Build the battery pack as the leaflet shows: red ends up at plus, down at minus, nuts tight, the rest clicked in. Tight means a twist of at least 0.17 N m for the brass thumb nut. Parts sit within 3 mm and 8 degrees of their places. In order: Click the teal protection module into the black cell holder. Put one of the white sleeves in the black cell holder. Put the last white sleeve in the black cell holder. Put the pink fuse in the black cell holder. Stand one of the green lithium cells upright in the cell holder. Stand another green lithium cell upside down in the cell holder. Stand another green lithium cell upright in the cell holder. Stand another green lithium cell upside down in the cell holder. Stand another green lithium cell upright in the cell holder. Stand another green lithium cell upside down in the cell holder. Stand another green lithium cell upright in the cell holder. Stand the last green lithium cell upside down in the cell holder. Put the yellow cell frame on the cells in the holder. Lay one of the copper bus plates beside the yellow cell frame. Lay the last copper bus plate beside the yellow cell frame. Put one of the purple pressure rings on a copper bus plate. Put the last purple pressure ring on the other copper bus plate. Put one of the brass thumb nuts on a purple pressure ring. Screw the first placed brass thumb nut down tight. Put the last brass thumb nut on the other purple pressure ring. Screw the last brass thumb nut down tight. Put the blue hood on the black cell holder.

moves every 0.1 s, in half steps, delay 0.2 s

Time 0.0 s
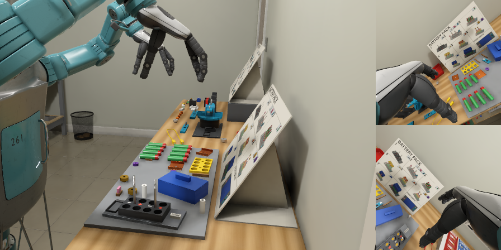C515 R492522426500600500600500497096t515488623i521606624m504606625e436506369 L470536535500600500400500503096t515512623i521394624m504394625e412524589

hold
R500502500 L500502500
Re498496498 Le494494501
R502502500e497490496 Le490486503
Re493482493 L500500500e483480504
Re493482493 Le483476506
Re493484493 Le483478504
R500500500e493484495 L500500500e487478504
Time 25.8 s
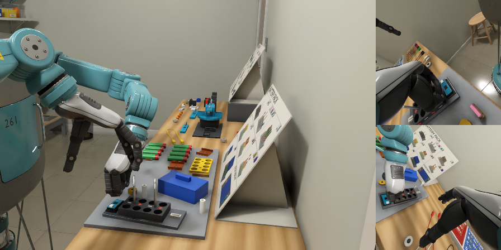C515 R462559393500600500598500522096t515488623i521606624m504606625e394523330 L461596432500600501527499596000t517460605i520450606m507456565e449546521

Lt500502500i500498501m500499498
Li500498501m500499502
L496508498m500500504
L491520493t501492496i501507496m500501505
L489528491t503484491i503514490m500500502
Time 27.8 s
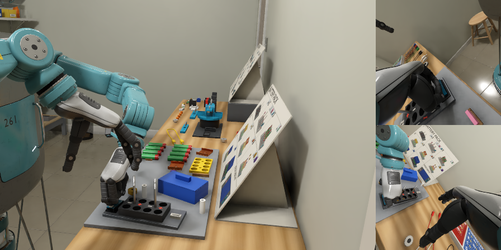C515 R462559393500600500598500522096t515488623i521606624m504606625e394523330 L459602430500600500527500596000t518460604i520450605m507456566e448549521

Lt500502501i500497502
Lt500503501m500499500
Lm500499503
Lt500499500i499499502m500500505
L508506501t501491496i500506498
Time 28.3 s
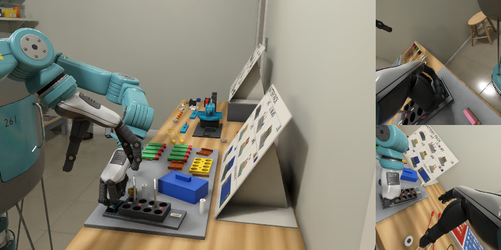C515 R462559393501600500598499522096t515488623i521606624m504606625e394523330 L458603431500600501528500596000t517462605i521449605m507456562e448549521

L508496499500498500500t502486493i502510495m500500501
L509488495498496500500t502489495i501508496
L508490497t501499500i500498500m500500501
Lt498514505i497481504m499499504
Lt498524505i496473505m499501507
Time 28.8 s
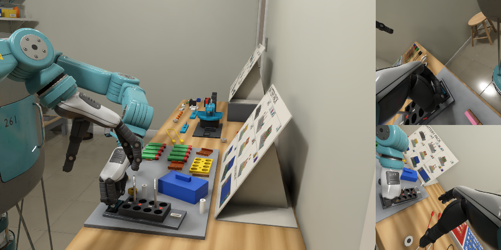C515 R462559393500600500598500522096t515488623i521606624m504606625e394523330 L458601430500600500527500596000t517460605i520450606m507456566e448549521

Lt498524503i496475504m500501507
Li498483501
Li499492500m500500502
Li499497500
Li500501500
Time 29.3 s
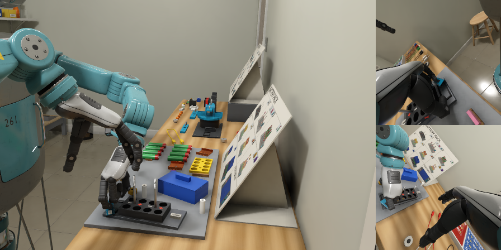C515 R462559393500600500598500522096t515488623i521606624m504606625e394523330 L459601430500600500526500596031t515485609i516422611m506457574e448548521

hold
L500500498
L500506498
L500514500
L500518500
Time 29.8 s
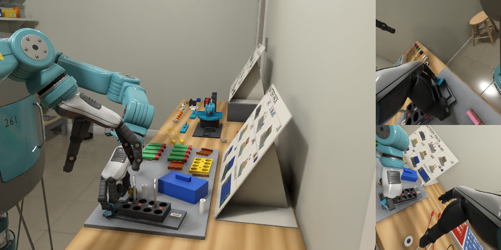C515 R462559393500600500598500522096t515488623i521606624m504606625e394523330 L459601430500600500526500596033t515486609i515420611m506457574e448548521

L500520502
hold
Lt501496498i500503499
Lt501495497i501505499
Lt501495498
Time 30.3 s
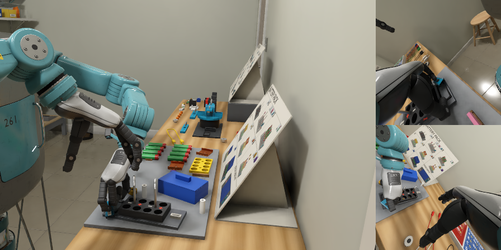C515 R462559393500600500598500522096t515488623i521606624m504606625e394523330 L459602429500600498526502596033t515486609i516421609m506457574e447550521

Lt501496499i501505500
Lt501496500
Lt501496500
hold
hold
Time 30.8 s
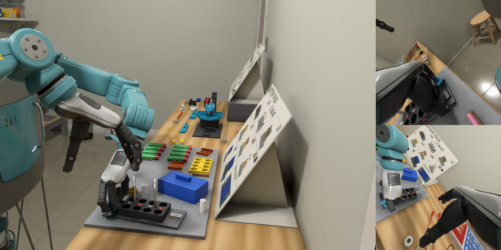C515 R462559393500600500598500522096t515488623i521606624m504606625e394523330 L459603429500600498526502596025t516480606i516423607m506457574e447550520

hold
Lt500502500i500500501
Lt499502500i500502501m500500499
Lt499499499i500504500m500500497
Lt500498499
Li500505500m500500497
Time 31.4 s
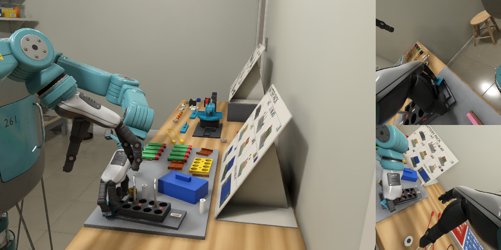C515 R462559393500600500598500522096t515488623i521606624m504606625e394523330 L459603429500600498526502596024t517479606i516422606m506456574e447550520

Lm500500497
Lm500500497
Lm500500497
Lm500500497
Lt500499500m500500497
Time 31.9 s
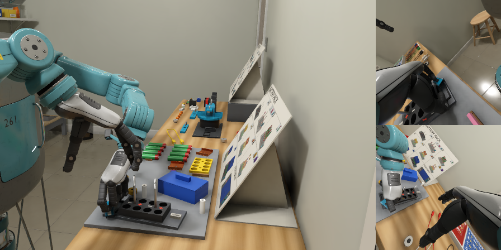C515 R462559393500600500598500522096t515488623i521606624m504606625e394523330 L459603429500600498526502596022t517477606i516423606m506456569e447550520

Li501505500m500500497
Lm500500497
Lm500499498
Lm500499498
hold
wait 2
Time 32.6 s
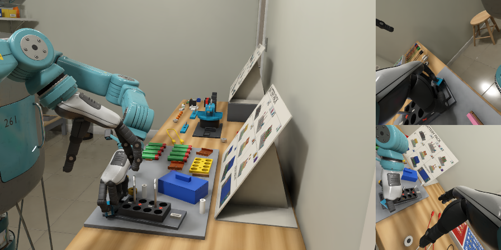C515 R462559392500600500598500522096t515488623i521606624m504606625e394523330 L459603429500600498526502596021t517476605i517424605m506456563e447550520

hold
hold
hold
hold
hold
hold
hold
hold
hold
hold
hold
hold
hold
hold
hold
hold
hold
hold
hold
hold
hold
hold
hold
hold
hold
L501512508
hold
L503512510
hold
hold
Li500505501
hold
hold
L503512510
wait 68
L501508506m500500501
L501502504t500502501i500503501m500501504
L502496502t500505501i500502501m500499507
L500490500t500506501i500500501m500501509
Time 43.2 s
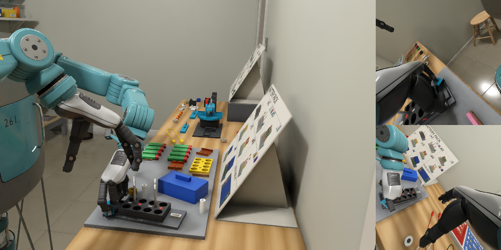C515 R462559392500600500598500522096t515488623i521606624m504606625e394523330 L459603429500600498526502596021t517475605i516424606m506455563e447550521

L501478496i500500501m500501508
L499466494500498500500t500504500i500498500
L499470494500486500500t499506503i499495503m500500502
L501482494500472500500e507478511
L501490492500464500500
